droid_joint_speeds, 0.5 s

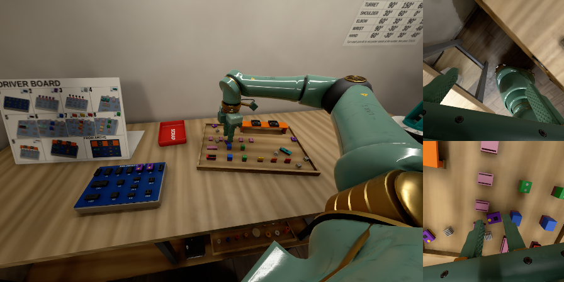R joints 116 67 -105 99 -118 104 107, 508 -392 50, 0 0 -100, -95 32 0, 31. L joints 146 64 -108 103 164 -136 90, 451 359 237, 0 0 -100, 0 -100 0, 110. Torso joints 230. Base. Head -38 40. Camera 181 -52 413, 61 -47 -64, -61 -79 0

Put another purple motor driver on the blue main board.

[-0.05, 0.01, 0.00, 0.01, 0.00, -0.06, 0.01, 0.73, 0.00, 0.00, 0.00, 0.00, 0.00, 0.00, 0.00, 0.00, 0.000, 0.000, 0.000, 0.000, 0.00, 0.00]
